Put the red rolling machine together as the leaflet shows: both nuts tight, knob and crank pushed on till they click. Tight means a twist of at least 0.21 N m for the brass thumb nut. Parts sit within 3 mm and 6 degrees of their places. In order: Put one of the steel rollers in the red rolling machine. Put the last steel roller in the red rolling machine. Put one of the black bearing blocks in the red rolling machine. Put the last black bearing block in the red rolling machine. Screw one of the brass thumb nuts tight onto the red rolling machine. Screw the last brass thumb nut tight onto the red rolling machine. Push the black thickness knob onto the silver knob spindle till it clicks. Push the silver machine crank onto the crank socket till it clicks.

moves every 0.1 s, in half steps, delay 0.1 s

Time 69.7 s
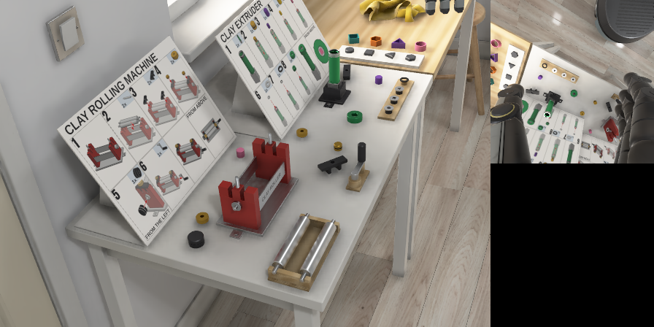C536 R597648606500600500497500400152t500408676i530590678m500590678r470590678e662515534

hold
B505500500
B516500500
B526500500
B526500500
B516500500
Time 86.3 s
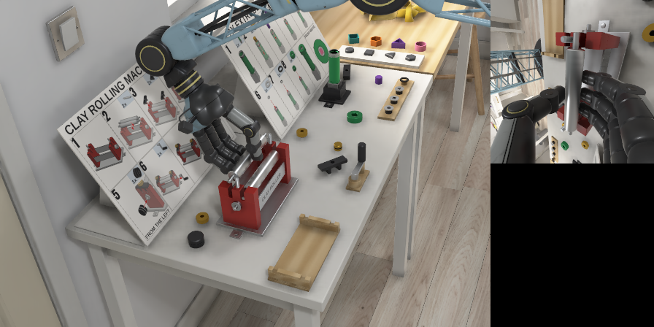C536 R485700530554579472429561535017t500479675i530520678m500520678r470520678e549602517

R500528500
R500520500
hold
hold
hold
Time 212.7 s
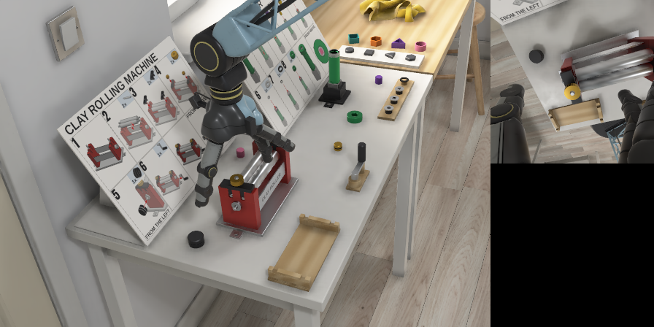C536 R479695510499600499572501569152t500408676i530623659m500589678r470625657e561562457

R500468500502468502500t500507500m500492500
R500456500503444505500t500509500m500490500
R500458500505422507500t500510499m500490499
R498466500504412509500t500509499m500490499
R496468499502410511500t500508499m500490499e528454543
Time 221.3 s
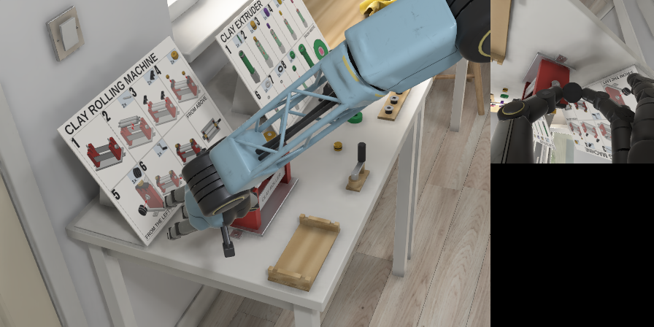C536 R470703492495574567400500492027t500474675i530594676m500524677r470595677e562579427

R498526502523546497500e451612529
R499524504522544494500e452614543
R500524510520542494500
R507524518515534495500
R511520525511524494500
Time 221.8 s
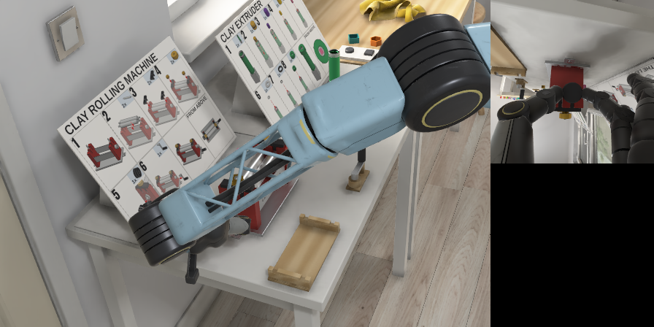C536 R470709493527559576406500534027t500474675i530594676m500524677r470595677e550607435

R510510520
R504506509502504498500t500517494m500472488r500499500
Rt500514495i500499501m500475490
Rt500509497i500498501m500484494r500498501
R502500502t500507498m500486495r500499500
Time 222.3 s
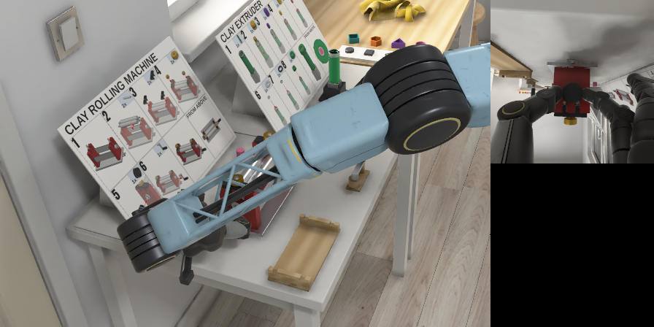C536 R472711496537554575410500544027t500474675i530594676m500524677r470594677e547616440

R506498511i500499500r500501500
R510496518498500498500i500501500
R512496523
R510500520
R509500518
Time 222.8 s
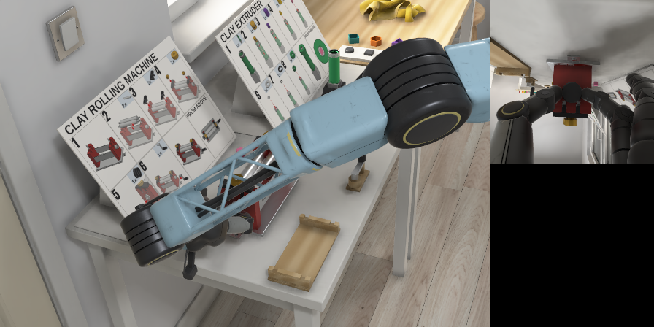C536 R474711500538555575410501544028t500473676i530594677m500524677r470595677e547613440

R509500516
R506498511
Rt500510497i500500499m500482494
Rt500512496m500479492
Rt500514495m500476491
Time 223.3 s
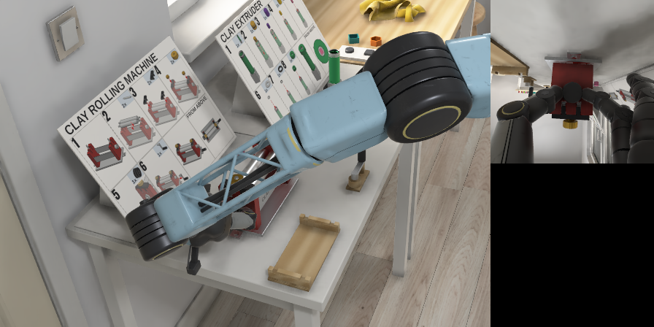C536 R475711502537555575410501544028t500473675i530594677m500524677r470595677e547612440

Rt500517494i500501500m500472488
R502498502t500519493m500469487
R498498498
R499498496
R499498496
hold
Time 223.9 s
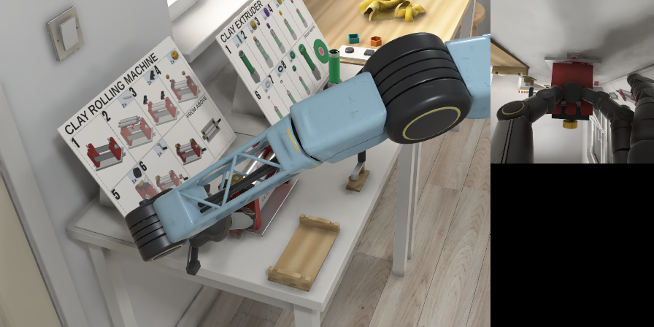C536 R475711502538555575410501544027t500473675i530595676m500524677r470595677e547613441

hold
R500498500t500510497m500484495
Rt500499500m500499500
R500498500m500501500
hold
Rt500500499
R500500498t500500501i500522487m500501500r500521488
R491496482m500501501
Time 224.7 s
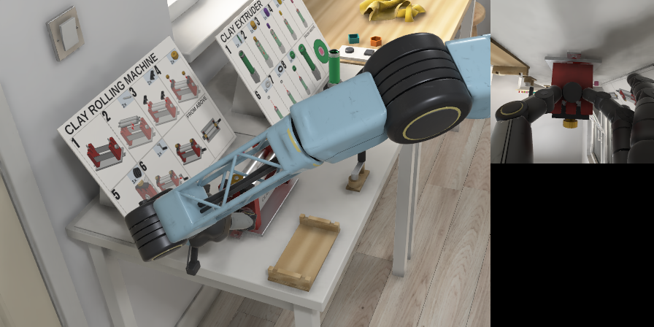C536 R475711502538555575410501544032t500471675i530599674m500526678r470599675e547613440

R485488466498498502500t500501500i500524483m500497500r500525483
R486466467491484502500t500505498i500509494m500491498r500510493e521454459
R494444480485472505500t500500499i500509493m500500501r500509492e540404435
R500430488482464507500t500499500m500503500e553380429
R508438500478458506500m500505501e562374435
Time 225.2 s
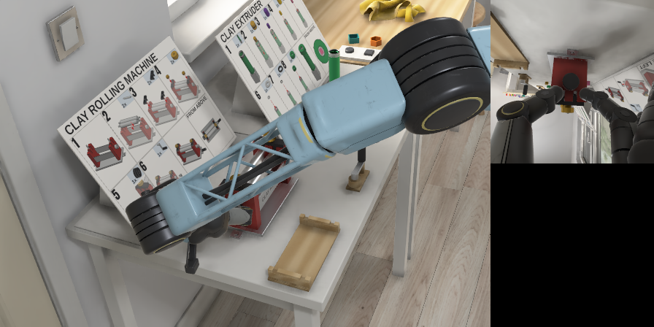C536 R472703495526561575405502532027t500473675i530623658m500523678r470622659e551604433

R515446507475456503500m500502500e568376447
R518446510475454503500e566380465
R525456515473454503500e564384485
R538470522472452498500e558388508
R547478530472450496500e550388535
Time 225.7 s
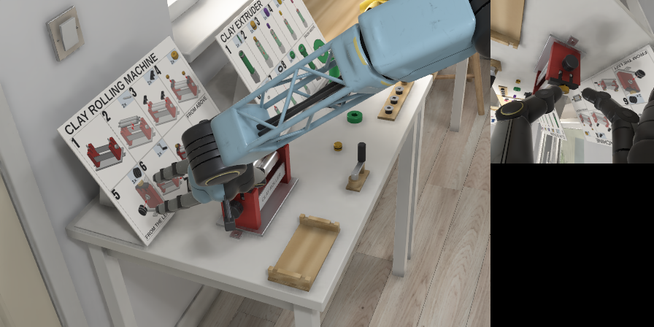C536 R477690498493579561401502486031t500472675i530625657m500526678r470625657e570568422

R549482530475452495500e540394561
R545488530477458491500e531408580
R539494527478460489500e522422592
R537498526478462489500e517428606
R539498527480462490500e515434615
